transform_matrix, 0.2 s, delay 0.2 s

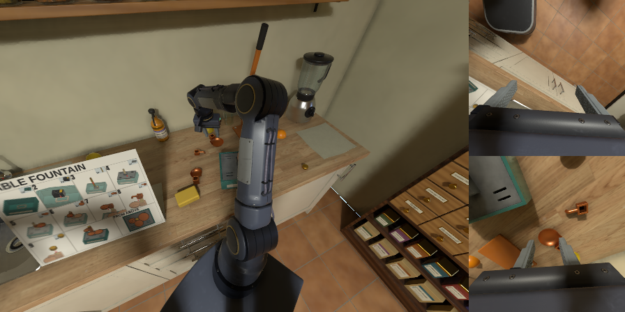R 460 -489 126, 5 -22 -97, 87 48 -7, 44. L 392 398 213, 0 0 -100, 0 100 0, 110. Base. Head -54 48. Camera 19 -64 639, 39 -54 -74, -81 -59 0
right matrix: -0.484 0.874 0.046 0.460 0.848 0.482 -0.222 -0.489 -0.216 -0.069 -0.974 0.126; gripper: 0.044
left matrix: -1.000 0.000 -0.002 0.392 0.000 1.000 0.000 0.398 0.002 0.000 -1.000 0.213; gripper: 0.110
base: 0.000 0.000 0.000
head: -0.942 0.837

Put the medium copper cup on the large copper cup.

right matrix: -0.704 0.708 0.060 0.482 0.697 0.704 -0.135 -0.509 -0.138 -0.053 -0.989 0.119
left matrix: -1.000 0.000 -0.001 0.392 0.000 1.000 0.000 0.398 0.001 0.000 -1.000 0.213
base: 0.000 0.000 0.001
